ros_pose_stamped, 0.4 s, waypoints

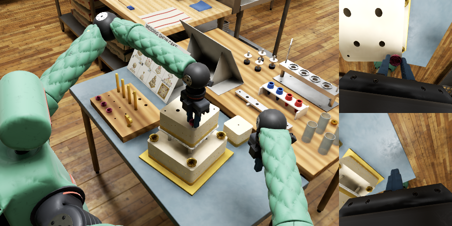R 697 -344 265, 0 0 -100, -26 -97 0, 0. L 629 -71 308, 0 0 -100, 0 -100 0, 29. Base. Camera 16 -749 1151, 45 60 -66, 81 -59 1
right_pose: {position: {x: 0.6969, y: -0.3441, z: 0.2646}, orientation: {x: -0.991, y: 0.131, z: -0.001, w: 0.002}}
right_gripper: {position: 0.0000}
left_pose: {position: {x: 0.6290, y: -0.0711, z: 0.3084}, orientation: {x: -1.000, y: 0.002, z: -0.001, w: 0.002}}
left_gripper: {position: 0.0290}
base: {forward: 0.0000, left: 0.0000, turn_left: 0.000}

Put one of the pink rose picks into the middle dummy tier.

right_pose: {position: {x: 0.6972, y: -0.3441, z: 0.2648}, orientation: {x: -0.991, y: 0.131, z: -0.001, w: 0.002}}
left_pose: {position: {x: 0.6284, y: -0.0710, z: 0.2938}, orientation: {x: -1.000, y: 0.002, z: 0.000, w: 0.001}}
left_gripper: {position: 0.0213}
base: {forward: -0.0001, left: 0.0000, turn_left: 0.000}
